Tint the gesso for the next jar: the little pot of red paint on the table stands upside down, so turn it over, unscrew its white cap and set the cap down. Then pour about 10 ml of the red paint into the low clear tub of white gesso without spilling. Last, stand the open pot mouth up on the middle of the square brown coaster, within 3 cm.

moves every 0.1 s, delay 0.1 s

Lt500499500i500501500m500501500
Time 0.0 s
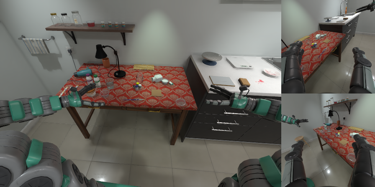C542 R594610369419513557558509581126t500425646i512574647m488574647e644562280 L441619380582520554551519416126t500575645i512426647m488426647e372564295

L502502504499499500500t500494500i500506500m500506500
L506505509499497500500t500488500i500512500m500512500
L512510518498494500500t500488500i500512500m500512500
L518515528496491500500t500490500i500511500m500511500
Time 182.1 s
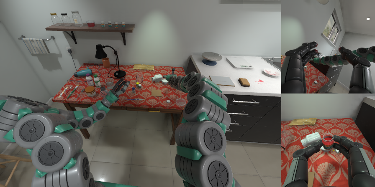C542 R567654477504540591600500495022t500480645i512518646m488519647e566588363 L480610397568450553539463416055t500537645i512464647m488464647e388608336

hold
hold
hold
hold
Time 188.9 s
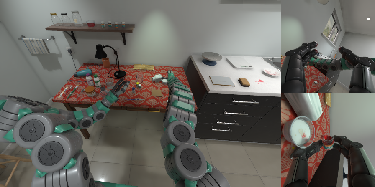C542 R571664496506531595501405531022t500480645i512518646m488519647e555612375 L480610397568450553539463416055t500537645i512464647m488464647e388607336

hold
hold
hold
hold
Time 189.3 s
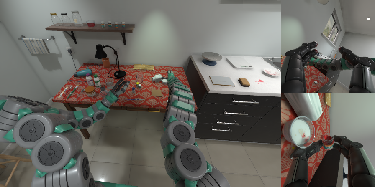C542 R571664496506531595501405531022t500480645i512518646m488519647e555612375 L480610397568450553539463416055t500537645i512464647m488464647e388607336

hold
hold
hold
hold
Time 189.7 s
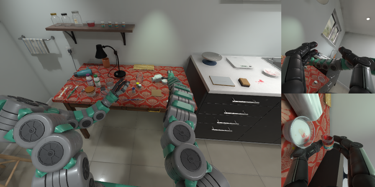C542 R571664496506531595501405531022t500480645i512518646m488519647e555612375 L480610397568450553539463416055t500537645i512464647m488464647e388607336

hold
hold
hold
hold
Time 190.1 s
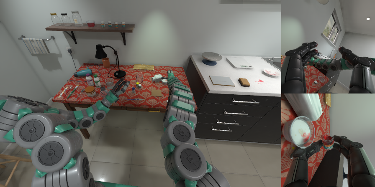C542 R571664496506531595501405531022t500480645i512518646m488519647e555612375 L480610397568450553539463416055t500537645i512464647m488464647e388607336

hold
hold
hold
hold
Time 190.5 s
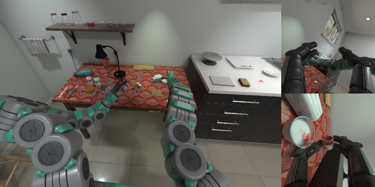C542 R571664496506531595501405531022t500480645i512518646m488519647e555612375 L480610397568450553539463416055t500537645i512464647m488464647e388607336

hold
hold
hold
hold
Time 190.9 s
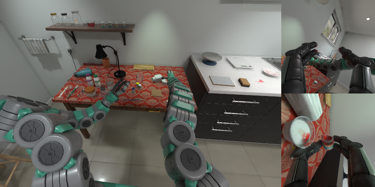C542 R571664496506531595501405531022t500480645i512518646m488519647e555612375 L480610397568450553539463416055t500537645i512464647m488464647e388607336

hold
hold
hold
hold
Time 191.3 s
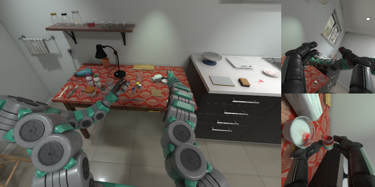C542 R571664496506531595501405531022t500480645i512518646m488519647e555612375 L480610397568450553539463416055t500537645i512464647m488464647e388607336

hold
hold
hold
hold
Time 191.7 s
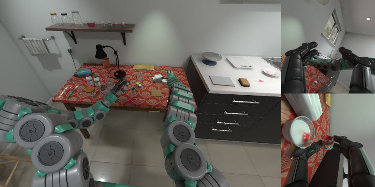C542 R571664496506531595501405531022t500480645i512518646m488519647e555612375 L480610397568450553539463416055t500537645i512464647m488464647e388607336

hold
hold
hold
hold
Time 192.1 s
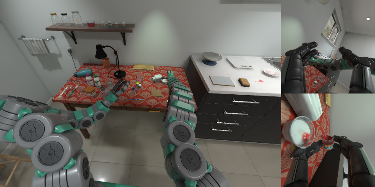C542 R571664496506531595501405531022t500480645i512518646m488519647e555612375 L480610397568450553539463416055t500537645i512464647m488464647e388607336

hold
hold
hold
hold
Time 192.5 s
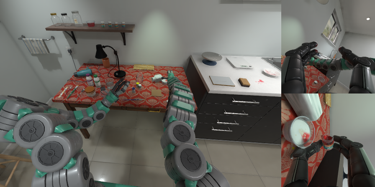C542 R571664496506531595501405531022t500480645i512518646m488519647e555612375 L480610397568450553539463416055t500537645i512464647m488464647e388607336

hold
hold
hold
hold
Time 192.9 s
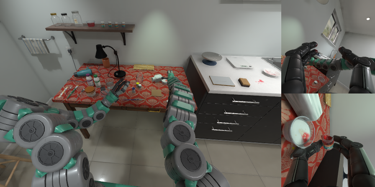C542 R571664496506531595501405531022t500480645i512518646m488519647e555612375 L480610397568450553539463416055t500537645i512464647m488464647e388607336

hold
hold
hold
hold
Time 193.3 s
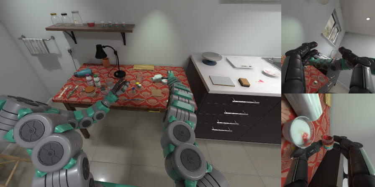C542 R571664496506531595501405531022t500480645i512518646m488519647e555612375 L480610397568450553539463416055t500537645i512464647m488464647e388607336

hold
hold
hold
hold
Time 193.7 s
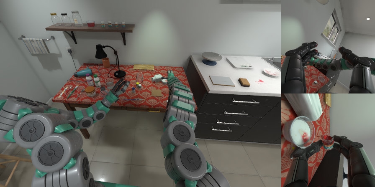C542 R571664496506531595501405531022t500480645i512518646m488519647e555612375 L480610397568450553539463416055t500537645i512464647m488464647e388607336

hold
hold
hold
hold
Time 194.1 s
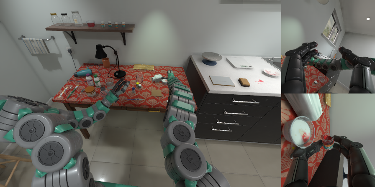C542 R571664496506531595501405531022t500480645i512518646m488519647e555612375 L480610397568450553539463416055t500537645i512464647m488464647e388607336

hold
hold
hold
hold
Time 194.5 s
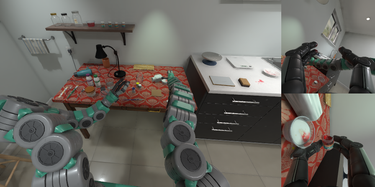C542 R571664496506531595501405531022t500480645i512518646m488519647e555612375 L480610397568450553539463416055t500537645i512464647m488464647e388607336

hold
hold
hold
hold
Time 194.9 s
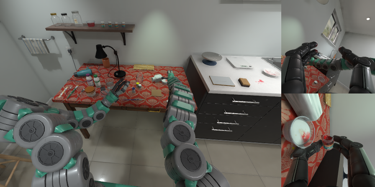C542 R571664496506531595501405531022t500480645i512518646m488519647e555612375 L480610397568450553539463416055t500537645i512464647m488464647e388607336

hold
hold
hold
hold
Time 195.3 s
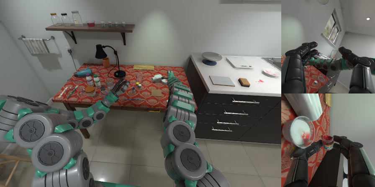C542 R571664496506531595501405531022t500480645i512518646m488519647e555612375 L480610397568450553539463416055t500537645i512464647m488464647e388607336

hold
hold
hold
hold
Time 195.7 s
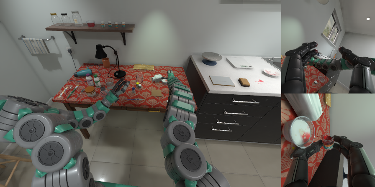C542 R571664496506531595501405531022t500480645i512518646m488519647e555612375 L480610397568450553539463416055t500537645i512464647m488464647e388607336

hold
hold
hold
hold
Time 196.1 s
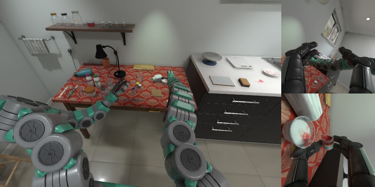C542 R571664496506531595501405531022t500480645i512518646m488519647e555612375 L480610397568450553539463416055t500537645i512464647m488464647e388607336

hold
hold
hold
hold
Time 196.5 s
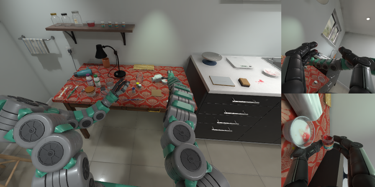C542 R571664496506531595501405531022t500480645i512518646m488519647e555612375 L480610397568450553539463416055t500537645i512464647m488464647e388607336

hold
hold
hold
hold
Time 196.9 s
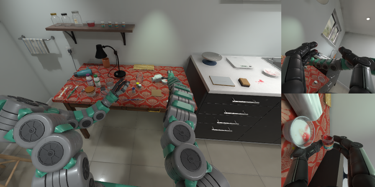C542 R571664496506531595501405531022t500480645i512518646m488519647e555612375 L480610397568450553539463416055t500537645i512464647m488464647e388607336

hold
hold
hold
hold
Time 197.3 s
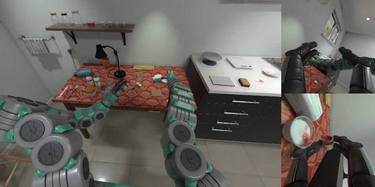C542 R571664496506531595501405531022t500480645i512518646m488519647e555612375 L480610397568450553539463416055t500537645i512464647m488464647e388607336

hold
hold
hold
hold
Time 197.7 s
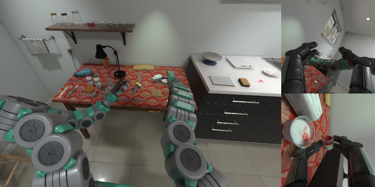C542 R571664496506531595501405531022t500480645i512518646m488519647e555612375 L480610397568450553539463416055t500537645i512464647m488464647e388607336

hold
hold
hold
hold
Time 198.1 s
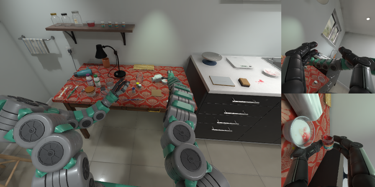C542 R571664496506531595501405531022t500480645i512518646m488519647e555612375 L480610397568450553539463416055t500537645i512464647m488464647e388607336

hold
hold
hold
hold
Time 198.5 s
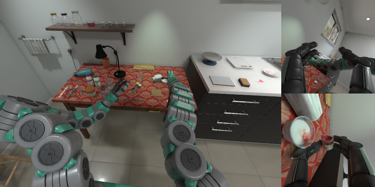C542 R571664496506531595501405531022t500480645i512518646m488519647e555612375 L480610397568450553539463416055t500537645i512464647m488464647e388607336

hold
hold
hold
hold
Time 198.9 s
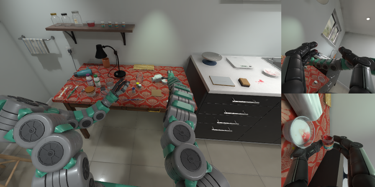C542 R571664496506531595501405531022t500480645i512518646m488519647e555612375 L480610397568450553539463416055t500537645i512464647m488464647e388607336

hold
hold
hold
hold
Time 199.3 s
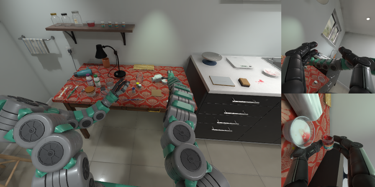C542 R571664496506531595501405531022t500480645i512518646m488519647e555612375 L480610397568450553539463416055t500537645i512464647m488464647e388607336

hold
hold
hold
hold
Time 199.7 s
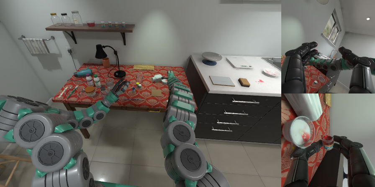C542 R571664496506531595501405531022t500480645i512518646m488519647e555612375 L480610397568450553539463416055t500537645i512464647m488464647e388607336

hold
hold
hold
R500500500500499498500
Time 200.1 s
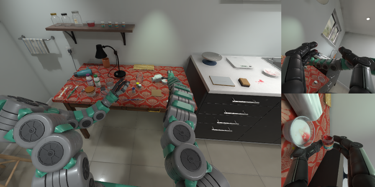C542 R571664496506531595501405531022t500480645i512518646m488519647e555612375 L480610397568450553539463416055t500537645i512464647m488464647e388607336

R499500500500498496500
R499500500500498495500
R499500500499499495500
hold
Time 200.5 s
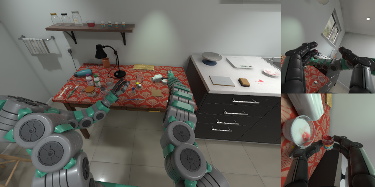C542 R570664496506531595495405531022t500480645i512518646m488519647e555612375 L480610397568450553539463416055t500537645i512464647m488464647e388607336

R500500501500500499500
hold
hold
R500499500
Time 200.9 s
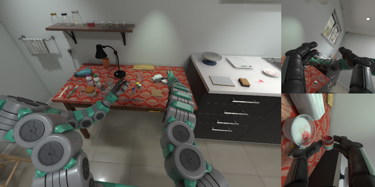C542 R570664496506531595494405532022t500480645i512518646m488519647e554613375 L480610397568450553539463416055t500537645i512464647m488464647e388607336

hold
hold
hold
hold
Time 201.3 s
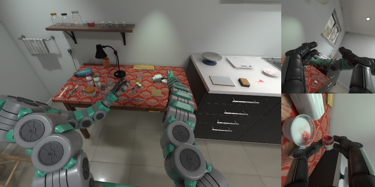C542 R570664496506531595494405532022t500480645i512518646m488519647e554613375 L480610397568450553539463416055t500537645i512464647m488464647e388607336

hold
hold
hold
hold
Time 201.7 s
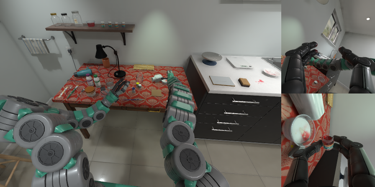C542 R570664496506531595494405532022t500480645i512518646m488519647e554613375 L480610397568450553539463416055t500537645i512464647m488464647e388607336

hold
hold
hold
hold
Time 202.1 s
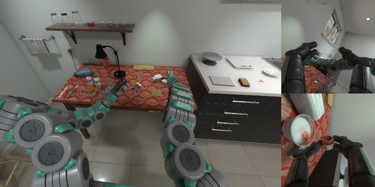C542 R570664496506531595494405532022t500480645i512518646m488519647e554613375 L480610397568450553539463416055t500537645i512464647m488464647e388607336

hold
hold
hold
hold
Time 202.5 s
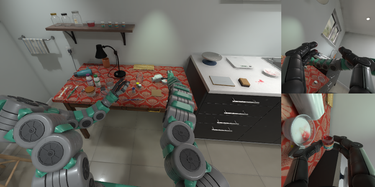C542 R570664496506531595494405532022t500480645i512518646m488519647e554613375 L480610397568450553539463416055t500537645i512464647m488464647e388607336

hold
hold
R500500500500501504500
R500500499501503508500
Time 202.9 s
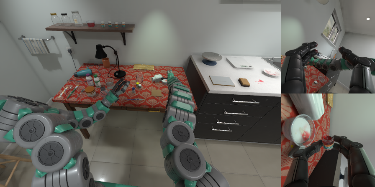C542 R570664496506531595496405532022t500480645i512518646m488519647e554612375 L480610397568450553539463416055t500537645i512464647m488464647e388607336

R501499499501504513500
R500499500501505516500
R501499500501505517500
R500500499501505517500
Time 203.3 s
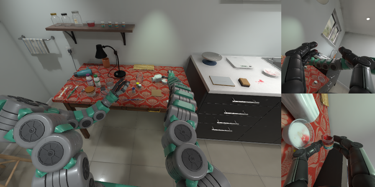C542 R570663496506531595515406530022t500480645i512518646m488519647e555611375 L480610397568450553539463416055t500537645i512464647m488464647e388607336

R502500499501506517500
R501499500500506518500
R501499500500505518500
R500499500501505517500
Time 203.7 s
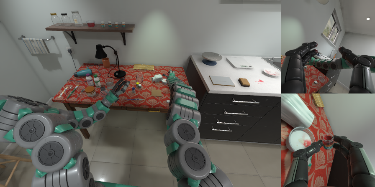C542 R571663495506531595541412526022t500480645i512518646m488519647e557610375 L480610397568450553539463416055t500537645i512464647m488464647e388607336

R499499499501505517500
R499499500501506518500
R499498500501506518500
R498498500501505517500
